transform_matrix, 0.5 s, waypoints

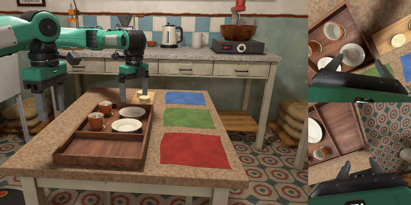R 592 -8 140, 0 0 -100, 18 -98 0, 60. L 643 353 85, 0 0 -100, 34 94 0, 102. Base. Camera 1058 -435 373, -37 87 -34, 92 39 1
right matrix: 0.984 0.176 0.002 0.592 0.176 -0.984 0.003 -0.008 0.003 -0.003 -1.000 0.140; gripper: 0.060
left matrix: -0.939 0.344 0.002 0.643 0.344 0.939 -0.005 0.353 -0.003 -0.004 -1.000 0.085; gripper: 0.102
base: 0.000 0.000 0.000

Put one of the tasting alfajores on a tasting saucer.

right matrix: 0.985 0.172 0.002 0.593 0.172 -0.985 0.002 -0.008 0.002 -0.002 -1.000 0.141; gripper: 0.061
left matrix: -0.939 0.343 0.002 0.624 0.343 0.939 -0.003 0.462 -0.003 -0.003 -1.000 0.086; gripper: 0.089
